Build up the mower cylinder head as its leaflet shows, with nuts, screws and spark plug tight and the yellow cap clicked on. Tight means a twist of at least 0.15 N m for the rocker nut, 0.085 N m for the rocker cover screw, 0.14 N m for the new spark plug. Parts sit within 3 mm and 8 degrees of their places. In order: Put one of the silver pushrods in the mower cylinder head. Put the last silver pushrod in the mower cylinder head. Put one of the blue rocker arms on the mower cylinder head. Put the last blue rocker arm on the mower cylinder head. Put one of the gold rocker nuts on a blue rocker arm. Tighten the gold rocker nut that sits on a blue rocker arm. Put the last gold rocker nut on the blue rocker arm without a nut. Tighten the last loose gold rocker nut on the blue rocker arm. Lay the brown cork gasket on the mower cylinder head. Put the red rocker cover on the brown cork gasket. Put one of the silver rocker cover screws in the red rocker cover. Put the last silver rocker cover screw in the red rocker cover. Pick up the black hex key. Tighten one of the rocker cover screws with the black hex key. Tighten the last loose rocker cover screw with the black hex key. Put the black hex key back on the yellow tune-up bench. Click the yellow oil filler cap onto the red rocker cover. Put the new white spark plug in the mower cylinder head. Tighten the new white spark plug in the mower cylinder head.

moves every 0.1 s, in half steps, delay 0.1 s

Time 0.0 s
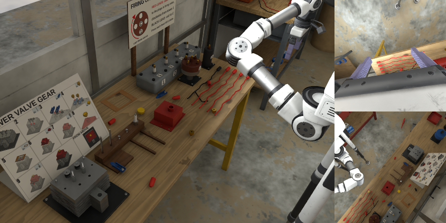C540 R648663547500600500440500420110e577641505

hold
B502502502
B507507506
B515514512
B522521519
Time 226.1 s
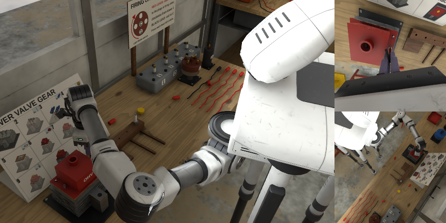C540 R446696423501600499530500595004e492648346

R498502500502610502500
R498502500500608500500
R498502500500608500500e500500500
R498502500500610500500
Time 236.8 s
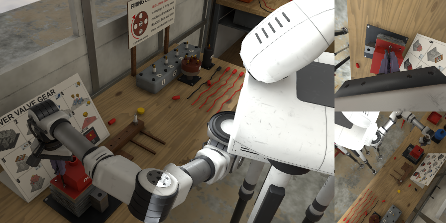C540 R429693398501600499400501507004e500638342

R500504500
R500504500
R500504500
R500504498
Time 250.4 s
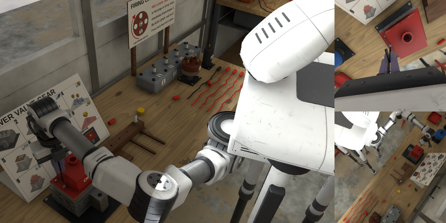C540 R429689397500600500556500583004e500639342

R500500500500384500500e500500500
R500500500500382500500e498502500
R498500500500382502500
R498500500500384500500e498506500
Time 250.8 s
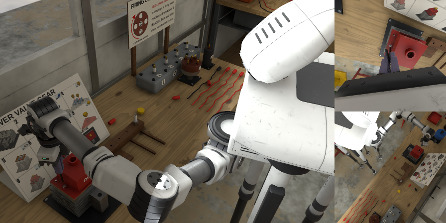C540 R429689398500600500482500598004e500638342

R500498500500384500500
R500500502500382500500e498500502
R500498500500382500500e496504500
R500500500500384500500e500500500
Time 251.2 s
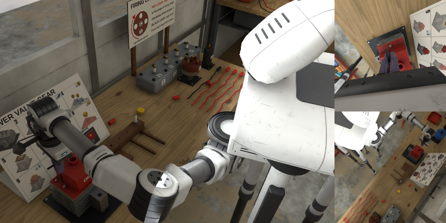C540 R429689398500600500413500549004e500639342

R500502500500392500500e498504500
R500500500500432500500
R500500500500476500500
R500500500500496500500
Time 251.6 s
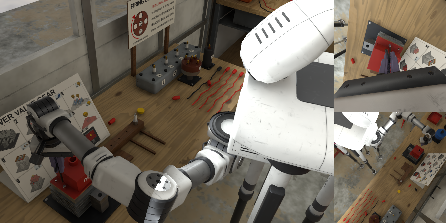C540 R428689398500600500401500489004e500639342

hold
R500502500
R500514502e498512496
R502524502e494518496
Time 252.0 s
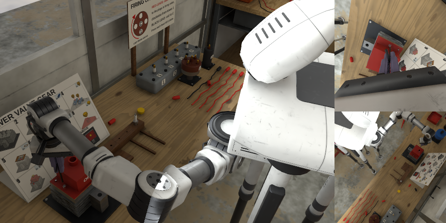C540 R428690398500600500401500488004e499640342

R502522502
R500516500
R500508500
R500504500
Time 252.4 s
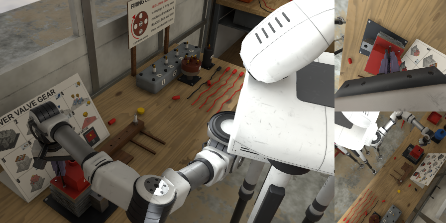C540 R429694398500600500401500488004e499642341

R500504500
R500504500
R500506500
R500506500
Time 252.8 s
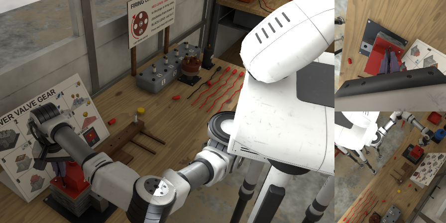C540 R429695398500600500401500488004e499643341

hold
R500502500
hold
hold
R500500500500522500500
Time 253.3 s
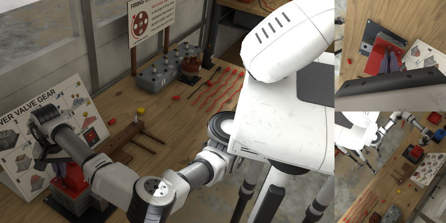C540 R429696398500600500401500488004e499643341

R500500500500550500500
R500500500500578500500
R500502500500600500500
R498502500500610500500
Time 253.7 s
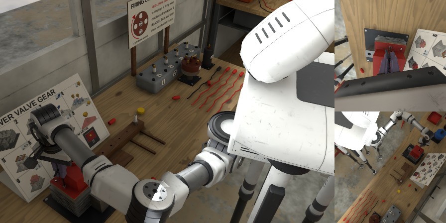C540 R429696398500600500414500551004e498646340

R498502500500614500500
R498502500500614500500
R500502500500612502500
R500502500500612502500
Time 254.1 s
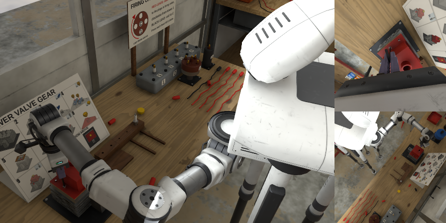C540 R429696398500600499471501596004e497651340

R498502500500614500500
R498502500500614500500e500500500
R498502498502612500500
R498502498502612500500
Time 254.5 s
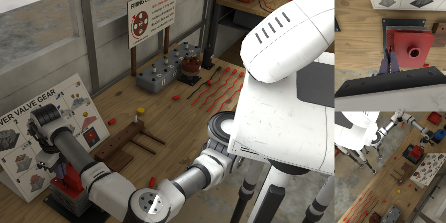C540 R429696398500600500553500585004e497653340

R498502500500614500500e498506500
R498502500500614502500e504486500
R498502500500612502500
R498502500500612500500
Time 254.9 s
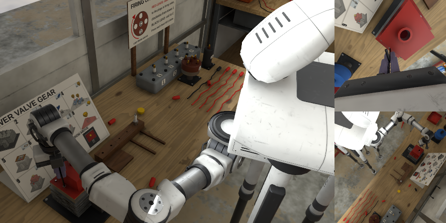C540 R429696397499600500599501516004e497653339

R498502500500614500500e496508502
R498502500500614500500e504488500
R500502500500614502500
R500502500500612502500
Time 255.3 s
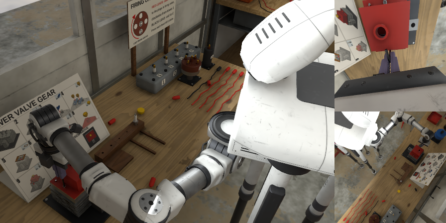C540 R429696397499600500577501436004e497653339

R500502500500612500500e498508500
R500502500498614500500e502486502
R500502502498614500500
R500502500498612500500
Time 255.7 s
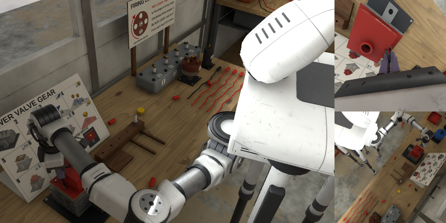C540 R429696397499600500503500400004e497653339

R500502500500606500500
R500502500500566500500
R500500500500524500500
hold
